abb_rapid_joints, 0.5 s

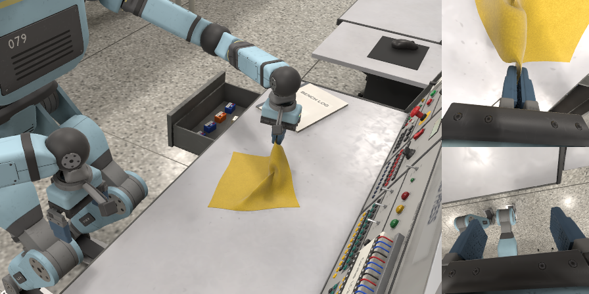R joints 80 57 -85 112 -96 89 -125, 537 -312 323, 0 0 -100, 0 -100 0, 94. L joints 61 25 -56 72 58 -100 -46, 726 228 260, 1 1 -100, -99 -13 -1, 3. Torso joints 262. Camera 1088 -754 1021, -38 69 -61, 86 50 3
T_ROB_R: MoveAbsJ [80.1,57.2,-85.4,112.2,-96.3,88.6,-125.2], vmax, fine, tool0;
T_ROB_R: g_MoveTo 94.0;
T_ROB_L: MoveAbsJ [61.5,24.9,-55.7,71.9,58.1,-100.2,-46.4], vmax, fine, tool0;
T_ROB_L: g_MoveTo 2.7;
Set_torso [262.2];

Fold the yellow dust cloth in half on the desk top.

T_ROB_L: MoveAbsJ [55.5,29.2,-56.8,82.8,58.6,-99.3,-40.3], vmax, fine, tool0;
T_ROB_L: g_MoveTo 4.5;
